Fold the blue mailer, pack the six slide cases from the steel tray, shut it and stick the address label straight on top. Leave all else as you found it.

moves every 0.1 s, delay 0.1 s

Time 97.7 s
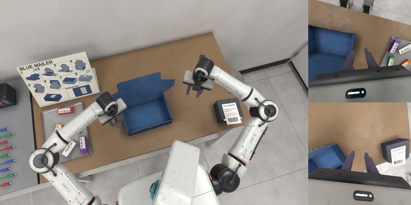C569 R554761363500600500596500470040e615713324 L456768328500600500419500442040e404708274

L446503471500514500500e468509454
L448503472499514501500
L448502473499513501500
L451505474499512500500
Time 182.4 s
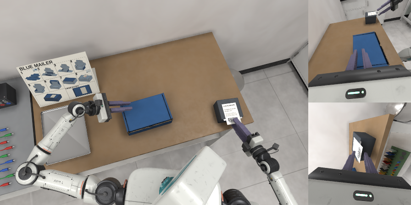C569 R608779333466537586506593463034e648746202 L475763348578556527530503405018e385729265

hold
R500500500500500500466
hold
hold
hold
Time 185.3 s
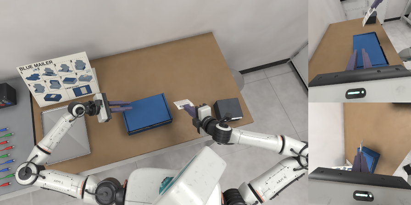C569 R539749342463567564517573434000e639701279 L475763348578556527530503405018e385729265

R437498505500497501500e446484538
R437498505500497500500e445487532
R440499505500497500500e446492526
R452507504500498501500e457500521
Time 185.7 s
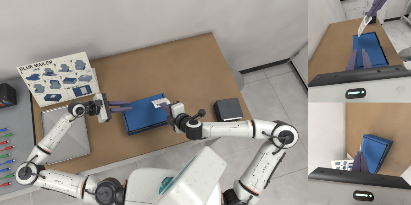C569 R511749344460567562520573434000e615693295 L475763348578556527530503405018e385729265

R468515503e470506516
R485514503500499501500e486507509
R496508502
hold
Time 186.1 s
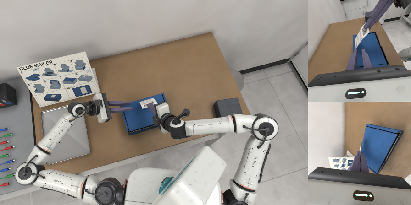C569 R499754345459567561521572434000e600693302 L475763348578556527530503405018e385729265

hold
hold
hold
R501510499
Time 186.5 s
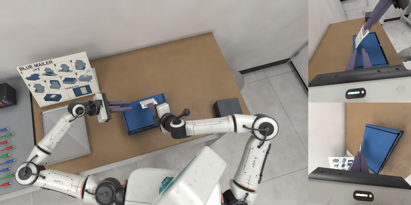C569 R499754346459567561521573434000e601694303 L475763348579556527530503405018e385729265

R502520498
R503523493
R505521487
R505520486
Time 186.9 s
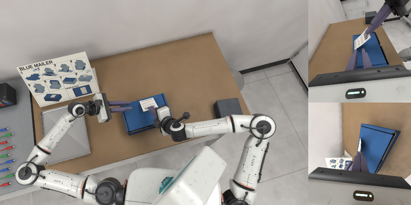C569 R500762343458567561521573434000e601697304 L475763348578556527530503405018e385729265

R504521489 L503501501
R503523491 L516506505
R502522493e497510505 L531512510
R501514497e497505503 L538515512
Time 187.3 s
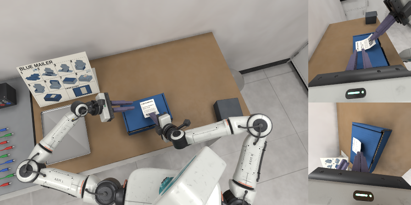C569 R502771338458567561521573435000e601702306 L480765350579556527530503405018e385729267

R500505499 L537515512
L528514509
L519514506
L512512504
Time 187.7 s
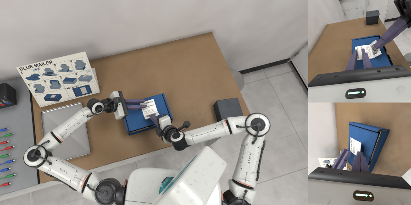C569 R502773338458567561521573435000e600704307 L494772354579556526530503405018e390728280

L508511503
L506512503e504499507
L505511502
L503510500
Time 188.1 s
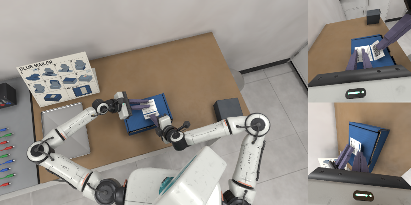C569 R502774338459567561521573434000e600704307 L498775356579555527530503405018e392728284

L500510499
L499510499
hold
R500500501
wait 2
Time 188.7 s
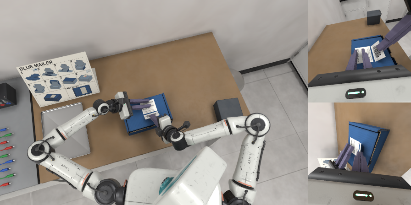C569 R502774338459567561521573434000e600704308 L498775356580554528531504405018e392729285

hold
R500500500500500500514
R500500500500500500509
hold
R500500500
hold
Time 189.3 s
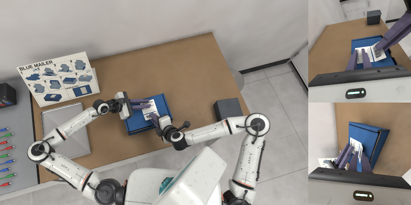C569 R502774338458567561521573435014e600704308 L498775356580554528530504405018e392729285

hold
hold
R502501494497500499500
R505501485493500497500
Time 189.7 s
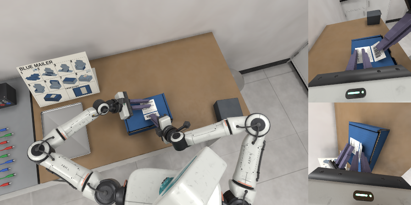C569 R502774338458567561521573435008e600704308 L498775356580554528531504405018e392729285

R505499484492501495500
R503498489493503494500
R500495498495506491500
R498492507497508489500
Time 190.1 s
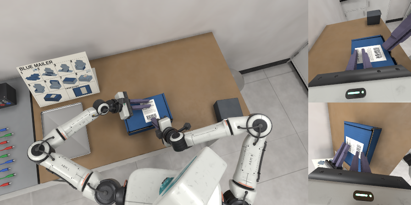C569 R504773332464575555523565427008e599700306 L498775356579554528531504405018e392729285

R495493516498507490500
R492498525499505493500
R492505526500503496500e482501502
R493511522
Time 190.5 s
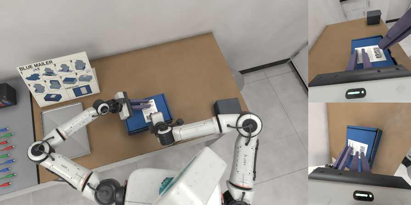C569 R502771338480581555525559423008e587695306 L498775356579554528531504405018e392729285

R496513516500500500500
R498514509
R500511500
R502505492
